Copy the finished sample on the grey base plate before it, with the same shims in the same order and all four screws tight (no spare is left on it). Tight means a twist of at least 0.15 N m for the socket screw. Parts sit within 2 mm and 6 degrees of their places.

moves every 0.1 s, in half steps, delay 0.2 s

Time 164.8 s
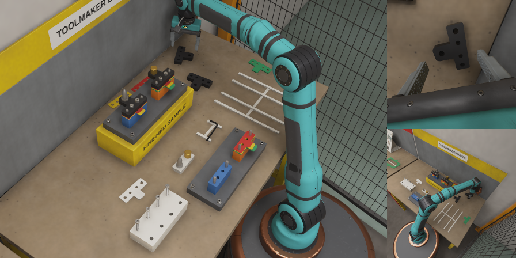C549 R509812624499600500402499518088

hold
hold
R501496496
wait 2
R504506497500500500494
R504518497
R504532497
R504542499
R504544497
R503540493
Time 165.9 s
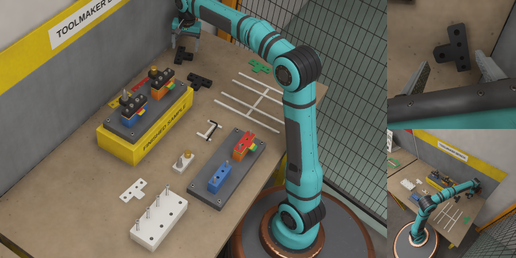C549 R509815624499600500402499518082

R501526494
R501516494
R502506498
hold
hold
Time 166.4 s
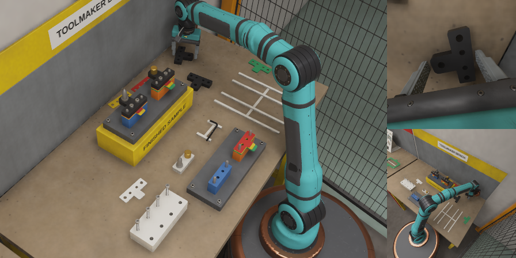C549 R510823623499600500402499518082

hold
R502498498500500500460
R502498498500500500460
R500498498500500500460
R500496498500500500490
R500496498500500500490
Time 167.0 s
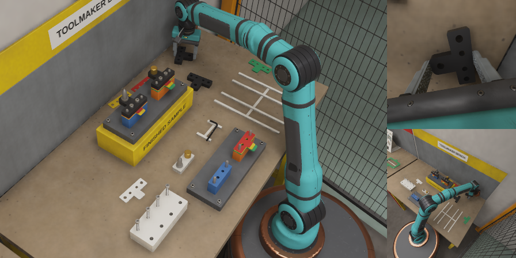C549 R510823624499600500402499518072

R502496498500500500490
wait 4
R502492498
R502488498
R504482497
R504480497
R504478497
R503478495
R503476495
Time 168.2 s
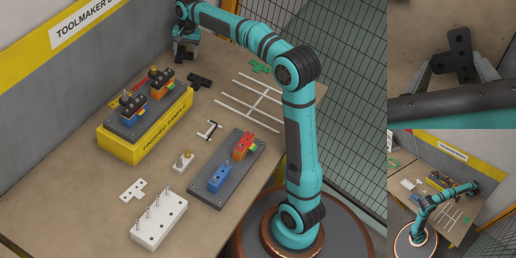C549 R510822624500600500402500518072

R503478495
R502480498
R502482498
hold
R502490498
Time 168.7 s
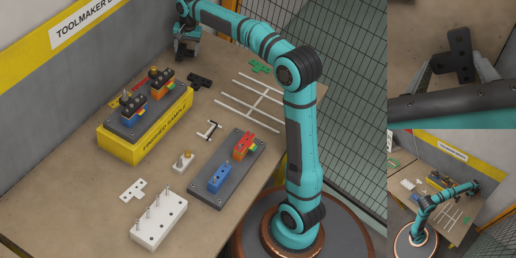C549 R511818623500600500402500518072

hold
hold
R503482495
R508468490
R514448487
R517434485
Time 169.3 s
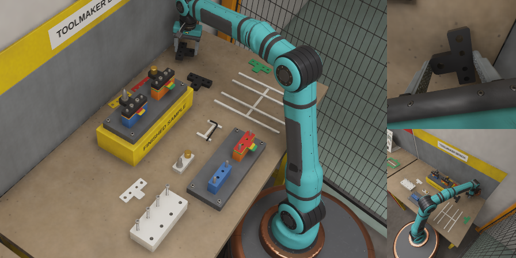C549 R511817623500600500402500518072

R523416483
R531404478500498502500
R539402466500492502500
R542412454502484500500
R543438440502472500500
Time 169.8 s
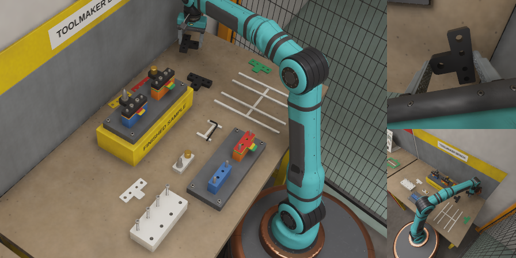C549 R515803620499600500402499518072

R541464434500464500500
R538484430500458500500
R538492429500456500500
R536494429500456500500
R539494430500456500500
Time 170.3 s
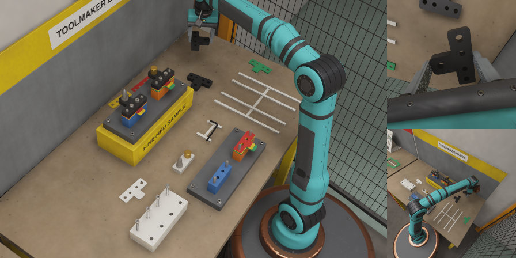C549 R524792608499600500400499497072

R538494432500456500500
R538492431500456500500
R537490430500456500500
R538492431500458500500
R540492431499458502500
